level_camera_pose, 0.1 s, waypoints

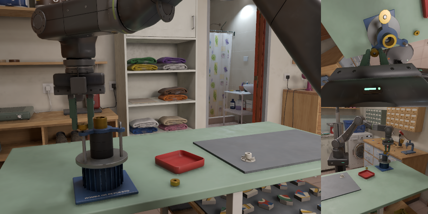R -188 138 631, 0 100 0, 99 0 16, 25. Camera 318, 0 16 99, 100 1 0
R453534408500600500599500516025

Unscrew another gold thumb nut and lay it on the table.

R453535408500600500586500550021
